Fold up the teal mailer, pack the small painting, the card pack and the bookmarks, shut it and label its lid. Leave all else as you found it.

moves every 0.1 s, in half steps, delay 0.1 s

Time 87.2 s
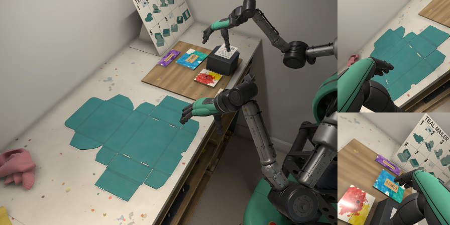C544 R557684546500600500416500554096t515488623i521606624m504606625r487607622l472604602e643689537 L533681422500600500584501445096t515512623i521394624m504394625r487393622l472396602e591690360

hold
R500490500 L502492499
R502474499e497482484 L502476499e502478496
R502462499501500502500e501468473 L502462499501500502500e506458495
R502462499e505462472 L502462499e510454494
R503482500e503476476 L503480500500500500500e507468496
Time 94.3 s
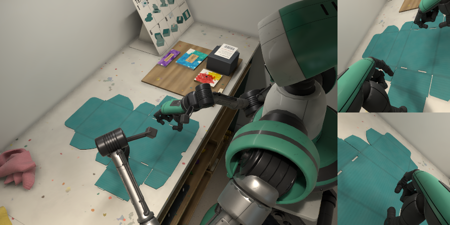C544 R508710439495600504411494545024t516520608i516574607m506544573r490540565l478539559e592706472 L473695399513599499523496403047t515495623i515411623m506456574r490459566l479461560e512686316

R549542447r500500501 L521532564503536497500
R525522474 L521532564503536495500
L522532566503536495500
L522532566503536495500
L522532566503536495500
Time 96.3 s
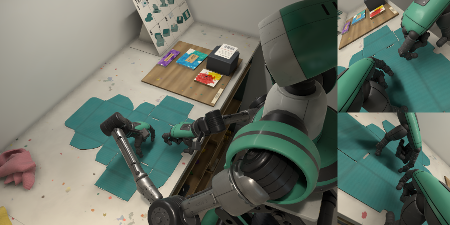C544 R514725430494600503411493544031t516515607i516579607m506543574r490540566l478539559e600708470 L486723432518598491454500411047t517496623i515411623m506456574r490459566l479461560e507691348

R496520501 Lt496500500
R496516501 Lt496500500i500500501
R493508504 Lt495500500i499500501
R490506506e492498507
R485506507 Lt495500500
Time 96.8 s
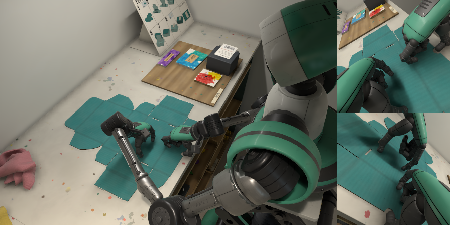C544 R513728430494600503410493544031t516515607i516579607m506543574r490540566l478539559e601708470 L486723432518598491454500411047t516496623i515411624m506456574r490459566l479461560e507691348

R485504510
R485504510 Lt494500499
R485504507
Rt500501500
R490506506 Li501499500
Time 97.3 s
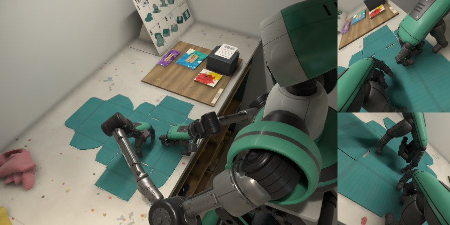C544 R511728431494600503410494544033t515513608i516579607m506543574r490540566l478539559e599708471 L486723432518598491455500411047t515496623i514411624m506456574r490459566l479461560e507692348

Rt501503499
Lt496499500
Rt501504499
R491500505 Lt497500501i502500501
R491492505t501504499
R490480506t500504499
R487470506501502504500t500505498 Lt495500500
R484468506506502513500
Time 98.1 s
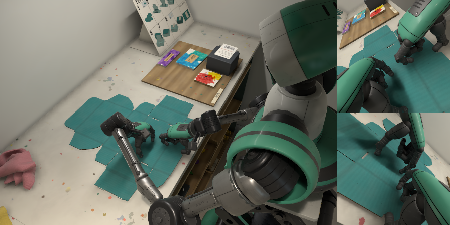C544 R510724432493600504411492544031t516515608i516579607m506543574r490540566l478539559e598708471 L486723432518598491455500411047t515496623i516411625m506456574r490459566l479461560e507692348

R485470507510500521500t500503498 Li500499500
R485470507514500525500t500499500
R485472507513500528500t500497501
R488482505508500519500
hold
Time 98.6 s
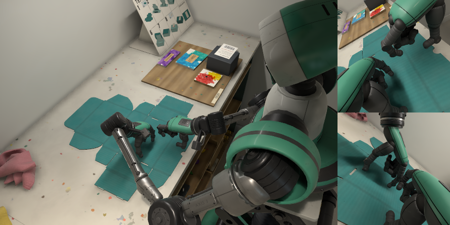C544 R506717434473595514415470542030t516516607i516579607m506543574r490540566l478539559e599707474 L486723432518598491455500411047t515496623i515411624m506456574r490459566l479461560e507692348

Li500500499
hold
L500520497500500497500
L500520497
Lt496500501
R496502501 Li499501501
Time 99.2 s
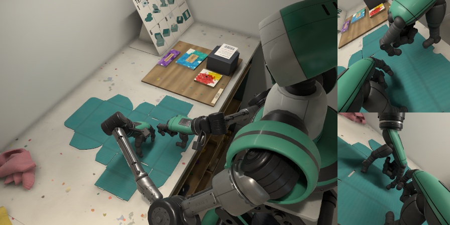C544 R506716434473595514415469542031t516515607i516579607m506543574r490540566l478539559e599707474 L486723432518598490455499411047t515496623i515410623m506456574r490459566l479461560e507692348

hold
Lt496500500
hold
hold
R518516490503500503500e515498508
R537530482502500506500
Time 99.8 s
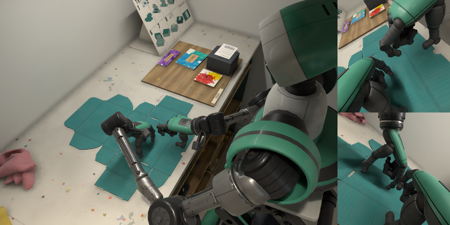C544 R506717434473595514415469542031t516515607i516579607m506543574r490540566l478539559e598707474 L486723432518598491455500411047t515496624i515411624m506456574r490459566l479461560e507692348

R534536484502500506500 Lt496499500i500499500
R521536490501500502500
R506530495
R497522500
R491512505
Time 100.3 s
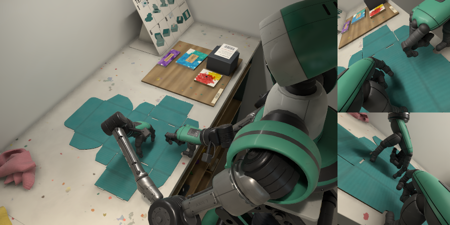C544 R513725430469594516416465542031t516515607i516579607m506543574r490540566l478539559e606707474 L486723432518598491455500411047t515496624i515411624m506456574r490459566l479461560e507691348

R484510509
R476508512
R476508512
hold
Rt500502499
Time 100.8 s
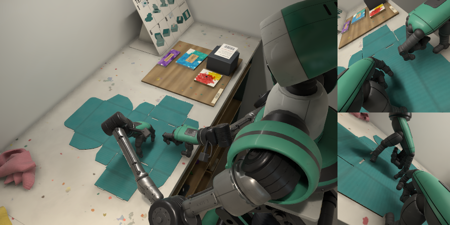C544 R511725432470594515415467542033t515514608i516579607m506543574r490540566l478539559e604707475 L486723432517598491455500411048t513497624i515410624m506456574r490459566l479461560e507691348

R488510508t501503499
hold
R488508508 Lt498498500
R487504506502500506500t501503499
R488500505505500509500t501504499 Lt499497500i501501500
R490494503506500513500
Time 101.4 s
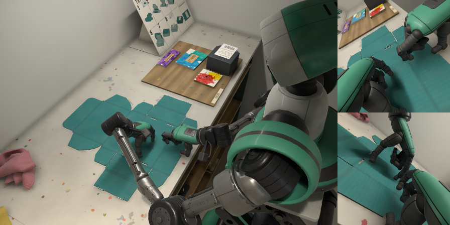C544 R510725432468593516416464541032t515514607i516579607m506543574r490540566l478539559e604707475 L486723432517598491455500411049t513497623i515410624m506456574r490459566l479461560e507691348

R493488504509500516500
R493484504507500515500 Lt499496500
R490480503505502512500t502504498e492498507
R490474503502502509500
R488472505502500506500 Lt500495500
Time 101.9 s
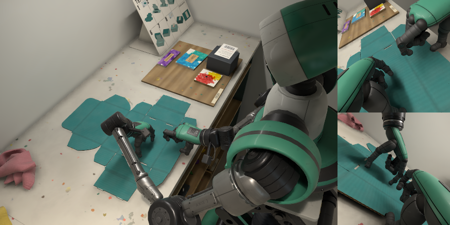C544 R510720432458588521421453539030t516517607i516579607m506543574r490540566l478539559e605706476 L486723432517598491455499411049t512497623i515410624m506456574r490459566l479461560e507692348

R490484503503500503500t501501499 Li501502500
Rt499498501
Rt499497501
hold
Li499503501
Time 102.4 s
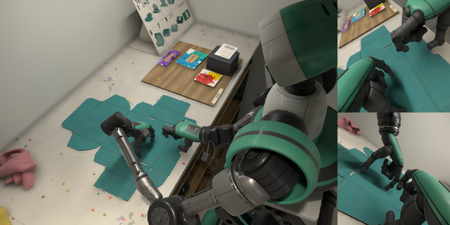C544 R509718433457587522421451538030t516516607i516579607m506543574r490540566l478539559e604706476 L486723432517598490455499411048t513497623i516410624m506456574r490459566l479461560e507691348

L500520500t499495500 B498500500
L494520502 B496500500
L488520505t499494500i499503500 B493500500
L485522507 B490500500
L482522510i499504500 B488500501
L478520511 B487500501
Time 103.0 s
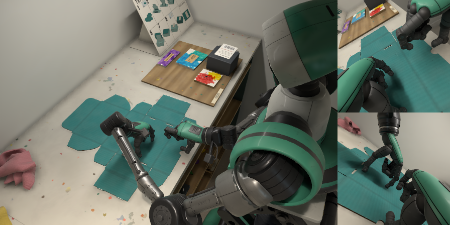C544 R512718431457587522421451538031t516516607i516579607m506543574r490540566l478539559e608706474 L486723432518598490455500411048t513497623i515410624m506456574r490459566l479461560e509690349

L476522512 B486500500
L478522511t500493501 B486500500
L479520510 B487500501
L481522508 B489500501
L485522507t501492500 B491500500
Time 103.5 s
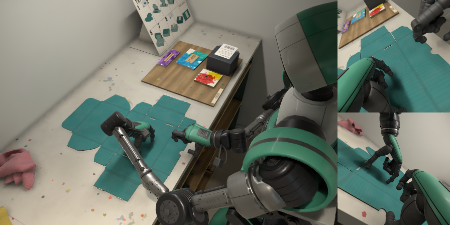C544 R518718428457587522421451538031t516516607i516579607m506543574r490540566l478539559e613706472 L486723432518598490455499411048t512496624i514411624m506456574r490459566l479461560e512687351

L490522503i501503501 B493500500
hold
Lt501491500
Lt501491500
hold
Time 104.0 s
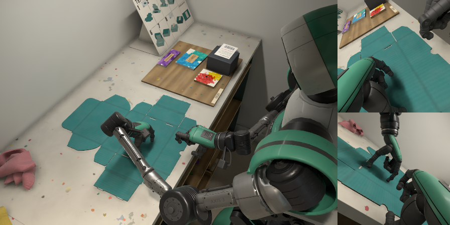C544 R520718426457587522421451538031t516516607i516579607m506543574r490540566l478539559e615706470 L486723432518598491455500411047t513496623i515411624m506456574r490459566l479461560e514686352

R498500501 Lt500490500i500504500
hold
hold
R500502503 L498500501500500500500t501489500
R516502513497500497500 L506498498500504500500i500504500
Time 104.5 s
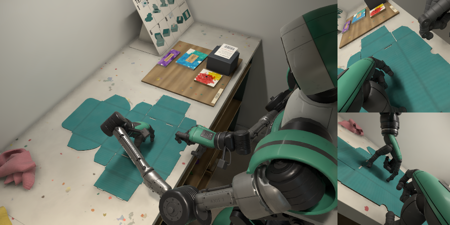C544 R520718426457587522421451538031t516516607i516579607m506543574r490540566l478539559e616706471 L486723432517598490455499411042t513491623i515412624m506456574r490459566l479461560e514686352

R534502521498502494500 L512496492502506499500t501497500
R546502523496502493500 L522494489t501506500i500498499
R546504523496500493500 L528496487t501509500i500497500
R542508525496500493500 L528498487i500497500
R536510524498502494500 L525500486t500504500
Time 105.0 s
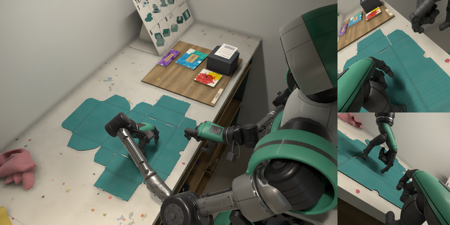C544 R530719432462590519419457540031t516516607i516579607m506543574r490540566l478539559e623704476 L490722429517598491453500412044t515493624i515412624m506456574r490459566l479461560e515688349

R524518519499502496500 L525500486
R510526515e513486518 L528500487
R505518509 L528500487
L524500488
R500502500 L512506495
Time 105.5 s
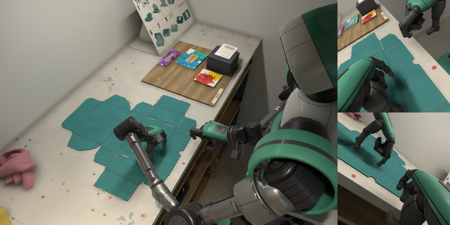C544 R535723436464591519418459541031t516516607i516579607m506543574r490540566l478539559e630700481 L498722425517598491453500412047t515496623i515411624m506456574r490459566l479461560e518691342

L500508500
hold
Lt499500500
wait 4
R502498499
Lt498500499
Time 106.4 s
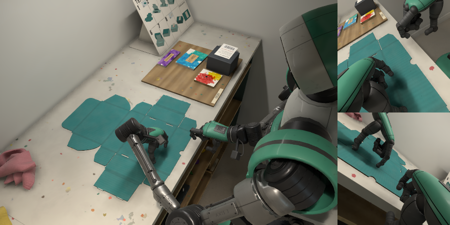C544 R535723436464591519418459541031t516516607i516579607m506543574r490540566l478539559e630700481 L498723425517598490453500412047t515496624i515411624m506456574r490459566l479461560e519692341

hold
R501500502
Lt500501500
R500496503t499497503i499502504 L500494500t500503502i500497502
R495478510t499492511i499508513 L500462500t502509501i500491501
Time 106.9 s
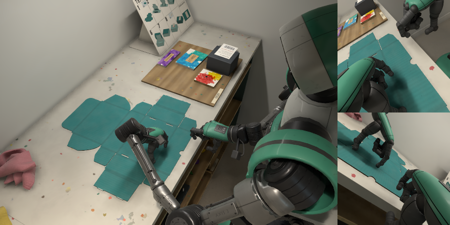C544 R535723436464591519418459541032t516515608i516579608m506543574r490540566l478539559e630700481 L498723425517598491453500412049t513497623i515410625m506456574r490459566l479461560e519692341

R492458518499500498500t499489515i499513517 L497430500500498500500t502512501i500490501
R491452523t501486513i500512512 L487438490498486501500t501513499i500488498
R487456527499500496500t501484506i501514504 L477464483497472503500
R479474537496500493500t501486501i501512499 L471484478495464504500t500503499
R471488546494500490500t500491499 L466496476495462504500
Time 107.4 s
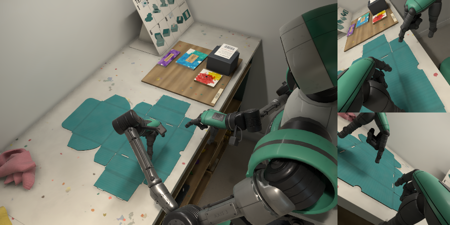C544 R532713442466593517417462541062t516495624i515601625m506543574r490540566l478539559e628699483 L495711423517598492466498406071t515512623i515395624m506456574r490459566l479461560e516689339

R470496552495500488500t499495499e483478530 L468500478495462504500
R469496553495498488500 L468500478495464504500
R469498553494498487500 L468500475497464505500
R469498553494500487500 L468498478497462505500
R469498550494500490500 L468498478495462504500
